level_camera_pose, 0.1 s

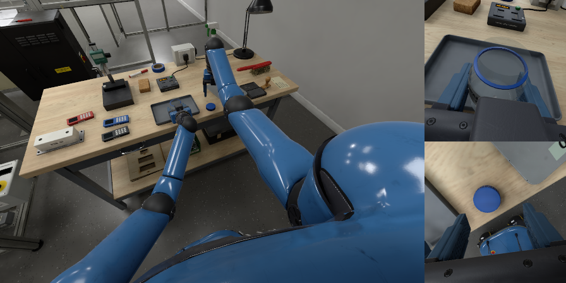R 8 518 702, 0 100 0, 100 0 1, 76. L -183 553 629, -39 35 85, 91 0 41, 65. Camera 614, 0 80 60, 100 0 0
R502629425500600500600500501076 L454638407461535585591500541065

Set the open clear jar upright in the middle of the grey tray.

R505625426500600500600500501094 L454638407461535585591500541056
